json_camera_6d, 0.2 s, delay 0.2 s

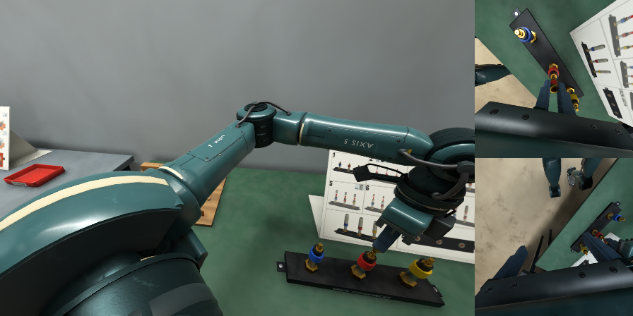R 326 153 29, 0 85 53, -64 -40 65, 110. L 298 171 333, 0 85 53, 83 -30 47, 15. Base. Head 50 32. Camera 486, 0 -85 -53
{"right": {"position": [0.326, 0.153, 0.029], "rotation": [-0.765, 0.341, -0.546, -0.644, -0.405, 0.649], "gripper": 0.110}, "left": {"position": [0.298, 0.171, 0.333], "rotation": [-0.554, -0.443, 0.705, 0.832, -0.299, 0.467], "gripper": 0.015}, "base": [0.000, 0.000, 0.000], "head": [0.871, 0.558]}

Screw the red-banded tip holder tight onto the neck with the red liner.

{"right": {"position": [0.326, 0.153, 0.029], "rotation": [-0.765, 0.341, -0.546, -0.644, -0.405, 0.649], "gripper": 0.110}, "left": {"position": [0.297, 0.181, 0.340], "rotation": [-0.554, -0.443, 0.705, 0.832, -0.299, 0.467], "gripper": 0.007}, "base": [0.000, 0.000, 0.000], "head": [0.870, 0.558]}
